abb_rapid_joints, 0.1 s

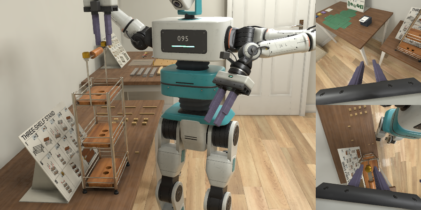R joints -15 132 50 106 -42 100 44, 337 -262 545, 1 0 -100, -1 100 0, 38. L joints 116 77 -118 133 70 -49 36, 472 233 325, 57 -29 -77, -46 -89 0, 32. Torso joints 400. Base. Camera 1500 557 729, -85 -43 -31, -44 90 -4
T_ROB_R: MoveAbsJ [-15.1,132.3,49.8,105.8,-42.3,100.4,44.3], vmax, fine, tool0;
T_ROB_R: g_MoveTo 38.4;
T_ROB_L: MoveAbsJ [115.6,76.9,-118.0,132.5,69.6,-49.4,36.4], vmax, fine, tool0;
T_ROB_L: g_MoveTo 32.4;
Set_torso [399.6];
Set_base [0.0,0.0,0.0];

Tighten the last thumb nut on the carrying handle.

T_ROB_R: MoveAbsJ [-17.1,131.2,52.6,105.8,-43.3,101.6,30.6], vmax, fine, tool0;
